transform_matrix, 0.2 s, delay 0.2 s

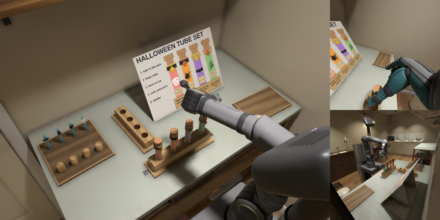R 409 -92 227, 47 -14 -87, -26 -96 1, 59, tips 13 -11 103, 13 86 105, 5 36 62. Base. Camera -71 432 960, 55 -39 -74, -58 -82 0
matrix: 0.840 -0.263 0.474 0.409 -0.225 -0.965 -0.138 -0.092 0.494 0.009 -0.869 0.227; gripper: 0.059; thumb: 0.013 -0.011 0.103; index: 0.013 0.086 0.105; middle: 0.005 0.036 0.062
base: 0.000 0.000 0.000

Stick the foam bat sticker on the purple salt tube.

matrix: 0.840 -0.263 0.474 0.409 -0.225 -0.965 -0.138 -0.091 0.494 0.009 -0.869 0.260; index: 0.013 0.089 0.103
